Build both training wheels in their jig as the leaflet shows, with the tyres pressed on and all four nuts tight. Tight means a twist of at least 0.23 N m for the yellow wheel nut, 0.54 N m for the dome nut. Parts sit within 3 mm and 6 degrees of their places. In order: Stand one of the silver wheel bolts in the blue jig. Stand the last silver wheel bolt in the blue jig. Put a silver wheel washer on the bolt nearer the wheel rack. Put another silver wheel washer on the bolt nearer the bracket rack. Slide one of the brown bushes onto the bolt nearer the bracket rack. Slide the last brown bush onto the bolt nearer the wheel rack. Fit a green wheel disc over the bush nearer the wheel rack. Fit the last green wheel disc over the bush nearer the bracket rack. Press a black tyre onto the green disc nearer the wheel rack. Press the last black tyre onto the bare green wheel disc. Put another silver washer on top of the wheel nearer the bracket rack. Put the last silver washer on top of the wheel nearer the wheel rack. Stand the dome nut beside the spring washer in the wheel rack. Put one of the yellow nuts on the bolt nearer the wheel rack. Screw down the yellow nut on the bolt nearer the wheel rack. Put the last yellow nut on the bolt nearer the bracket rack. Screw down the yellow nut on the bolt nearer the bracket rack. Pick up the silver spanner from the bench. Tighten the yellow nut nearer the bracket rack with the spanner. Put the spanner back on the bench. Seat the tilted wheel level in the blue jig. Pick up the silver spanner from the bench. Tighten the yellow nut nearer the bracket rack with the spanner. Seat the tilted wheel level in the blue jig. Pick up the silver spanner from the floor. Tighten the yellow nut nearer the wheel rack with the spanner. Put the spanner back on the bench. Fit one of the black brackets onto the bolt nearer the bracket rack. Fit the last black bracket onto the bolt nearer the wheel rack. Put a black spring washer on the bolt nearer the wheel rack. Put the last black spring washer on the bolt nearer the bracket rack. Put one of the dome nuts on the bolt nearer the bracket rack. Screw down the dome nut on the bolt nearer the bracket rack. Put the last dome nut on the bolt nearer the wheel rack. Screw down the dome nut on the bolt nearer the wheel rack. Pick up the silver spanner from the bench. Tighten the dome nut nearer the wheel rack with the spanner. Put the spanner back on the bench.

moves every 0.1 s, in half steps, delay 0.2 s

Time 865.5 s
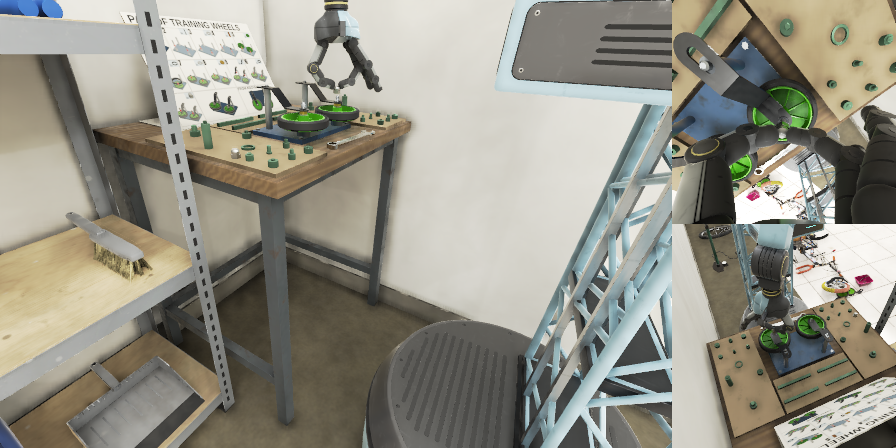C529 R504523490505600501598495521008t500482658i530606670m500513660r470607671e519367415

R506504499500502500500
R506506499
R502504498
R500504500
hold
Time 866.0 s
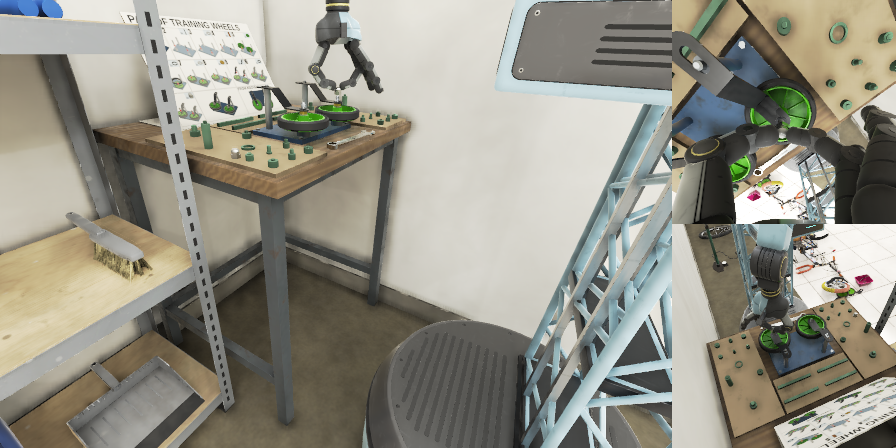C529 R505524490505600500598495520008t500482658i530606670m500513660r470607671e519368416

R500500500
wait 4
R500502500
R500504500
R500504500
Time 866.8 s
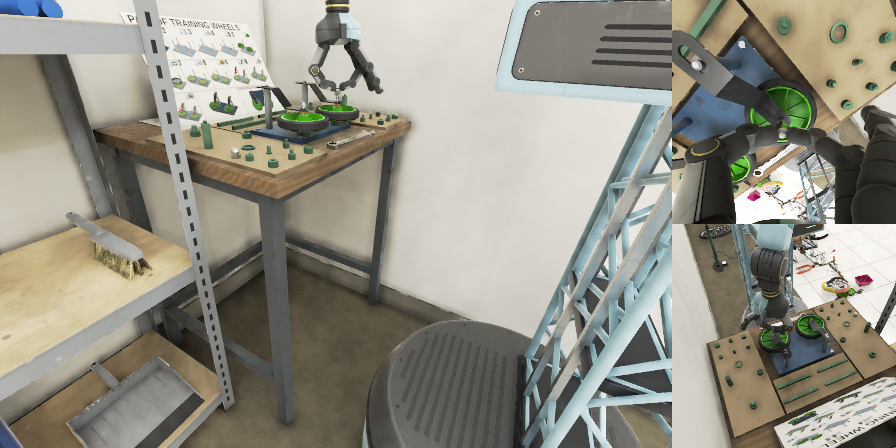C529 R505524490505600500598495520008t500482658i530606670m500513660r470607671e519368416

R500504500
R500504498
R500504500
R500504500
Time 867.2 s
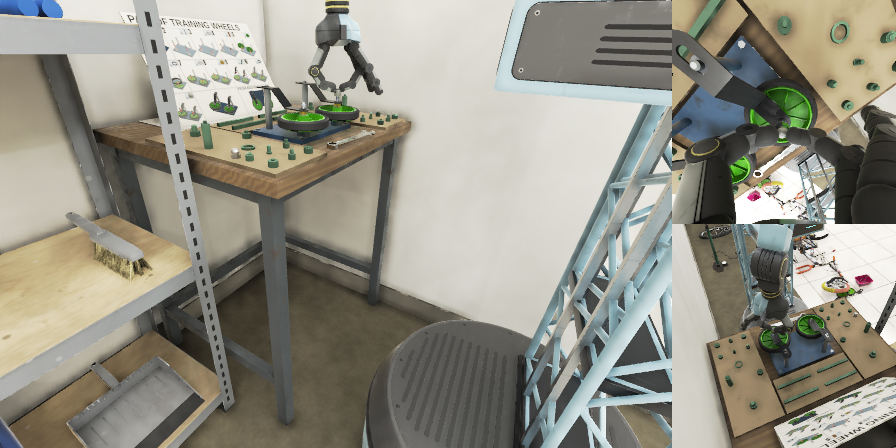C529 R505525490505600500598495520008t500482658i530606670m500513660r470607671e519368416

hold
hold
hold
R500502498
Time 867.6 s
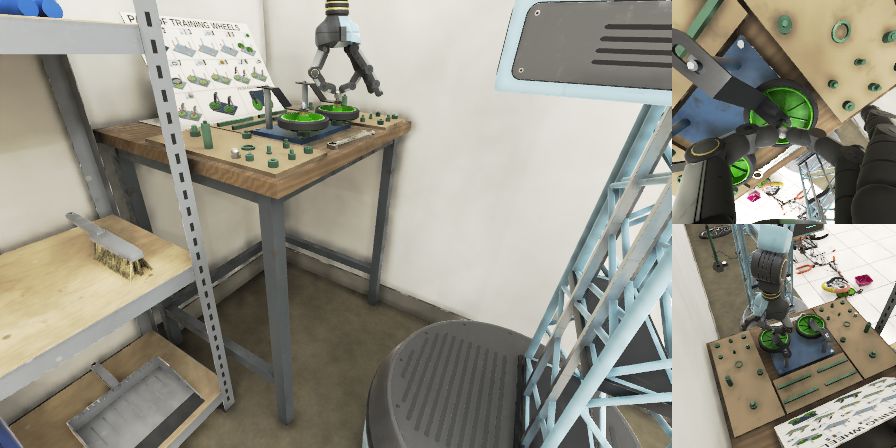C529 R505526490505600500598495520008t500482658i530606670m500513660r470607671e519369417

R500504500
hold
hold
hold
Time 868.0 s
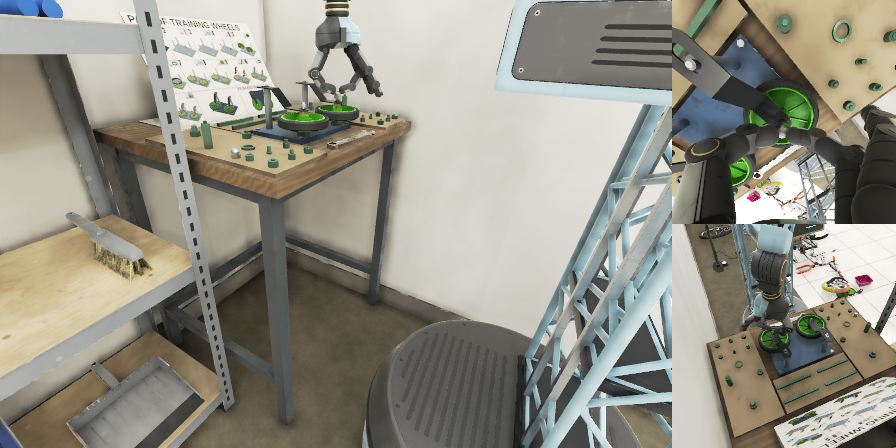C529 R505527490505600500598495520008t500482658i530606670m500513660r470607671e518369417

Rt500502499m500498499
Rt500500499m500499500
Rt500499500m500501500
hold
Rt500498500m500502500
Rt500498500i500501499m500503500r500501499
Rt500495500i500510494m500507500r500509494
Rt500492500i500514491m500509500r500513490
Ri500514490m500509500r500514490
Rt500496500i500510492r500510492
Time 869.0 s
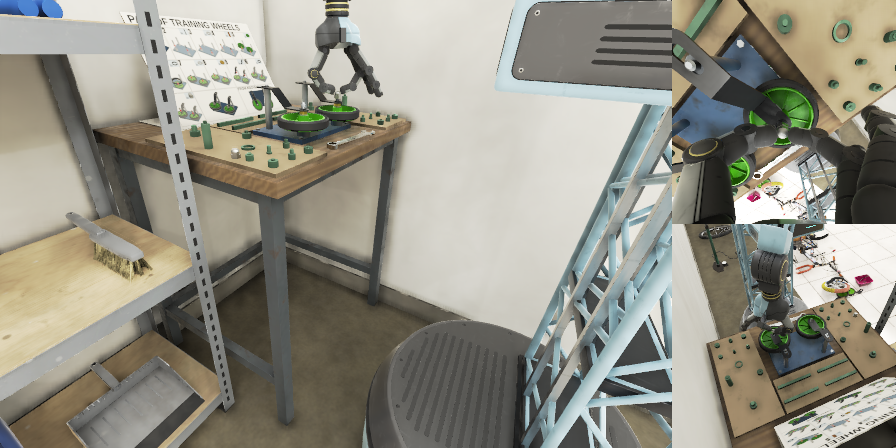C529 R505527490505600500598495520016t500478658i530611667m500517660r470611668e518369417

Rr500506495
Ri500504497m500501500r500503497
hold
hold
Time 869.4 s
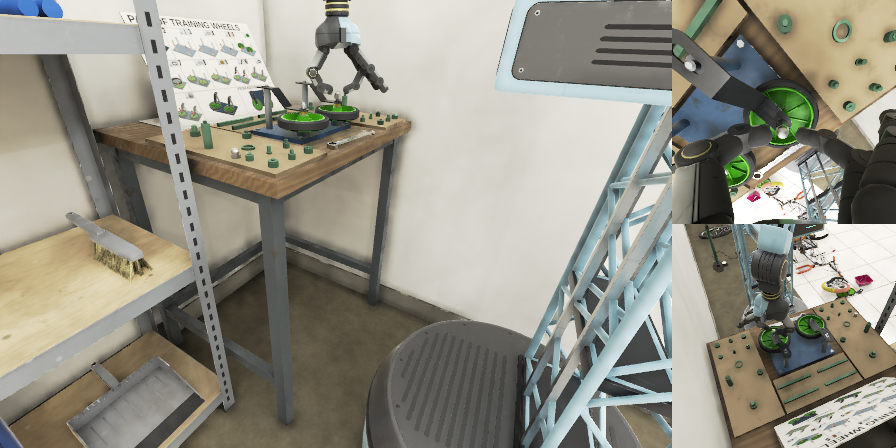C529 R505527490505600500598495520028t500473658i530623658m500525660r470623659e518369417

hold
hold
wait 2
R500486498500484500500
R500474498500468500500t500499500m500501500
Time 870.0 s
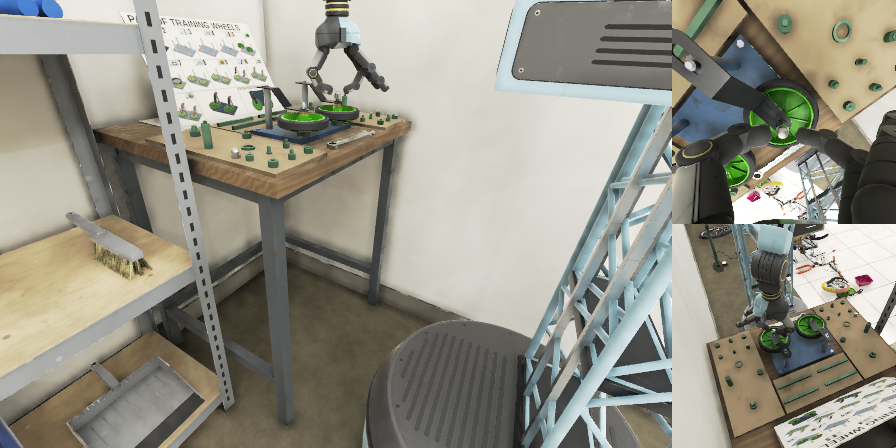C529 R505527490505600500598495520028t500473658i530625657m500525660r470624657e518369417

R502476498500462502500t500497500m500503500
R500488500500462502500t500499500m500501500
R500494500500462502500t500496500m500504500
R498494500499462504500t500499500m500501500
